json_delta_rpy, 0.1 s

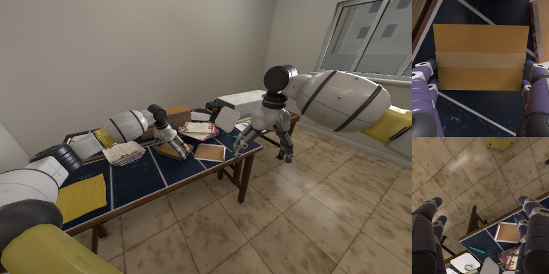R 742 0 251, 0 0 -100, -35 94 0, 202, tips 29 -117 235, 29 116 235, -29 116 235, -29 -116 235. L 848 603 28, 22 -1 -97, -6 -100 0, 202, tips 29 128 228, 29 -127 229, -29 -129 228, -29 130 228. Camera 154 34 668, 79 33 -52, 39 -92 0

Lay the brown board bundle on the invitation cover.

{"left": {"thumb": {"thumb_x": 0.0, "thumb_y": -6.2, "thumb_z": 2.3}, "index": {"index_x": 0.0, "index_y": -2.9, "index_z": -4.2}, "middle": {"middle_x": 0.0, "middle_y": 8.2, "middle_z": 2.8}, "ring": {"ring_x": 0.0, "ring_y": -10.8, "ring_z": 5.0}}}
